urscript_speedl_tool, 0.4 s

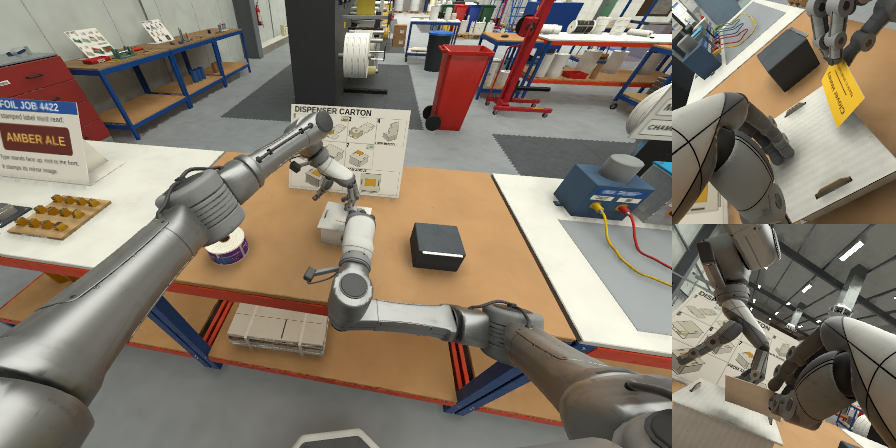R 46 444 465, 6 60 80, 22 -79 58, 0, tips 17 39 134, 25 57 135, 7 54 135, -11 44 67. L 13 487 595, 1 100 0, -98 1 20, 86, tips 6 31 123, 23 -72 136, 6 -72 135, -10 -56 129. Base. Camera 1428, 0 69 72, 100 0 0

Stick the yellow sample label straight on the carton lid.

speedl(in_tool([0.000, 0.000, 0.000, -0.01, 0.01, 0.00]), a=5) # right
rq_move(255) # right
set_thumb([0.001, 0.004, -0.002]) # right
set_index([0.000, -0.004, -0.002]) # right
set_middle([0.000, -0.004, -0.002]) # right
set_ring([0.000, 0.003, -0.005]) # right
speedl(in_tool([0.000, 0.000, 0.000, 0.00, 0.00, 0.00]), a=5) # left
rq_move(42) # left
set_thumb([0.000, 0.000, 0.000]) # left
set_index([0.007, -0.002, -0.003]) # left
set_middle([0.000, 0.000, 0.000]) # left
set_ring([0.000, 0.000, 0.000]) # left
set_base([0.000, 0.000, 0.000])
